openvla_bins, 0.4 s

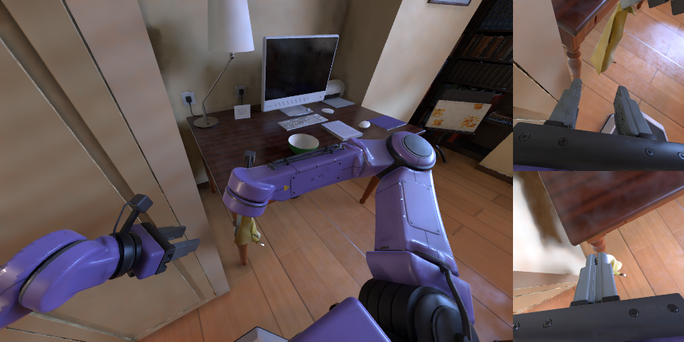R -33 79 508, -9 21 97, 99 -10 12, 2. L -167 161 407, 43 17 89, 80 39 -46, 44. Camera 504, 0 -76 -65

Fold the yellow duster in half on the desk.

130 112 117 130 120 121 0 128 128 128 128 128 128 119
